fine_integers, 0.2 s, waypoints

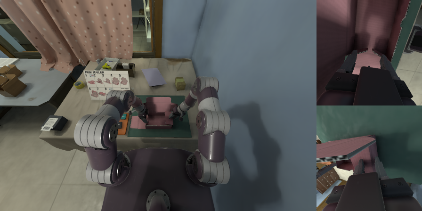R 453 -119 833, 0 42 -91, 0 -91 -42, 33. L 452 101 824, 2 -21 -98, -100 2 -3, 70. Base. Head 0 54. Camera 13 -1 1620, 58 0 -81, 0 -100 0
45290,-11910,83313,-27027,11,-37,3345,45233,10130,82430,20966,-21457,2509,7040,0,0,0,11,9501

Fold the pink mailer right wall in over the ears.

45283,-11588,83052,-27719,13,-24,2945,45021,10142,81787,20976,-21411,2377,7054,-1,-7,-3,2,9481
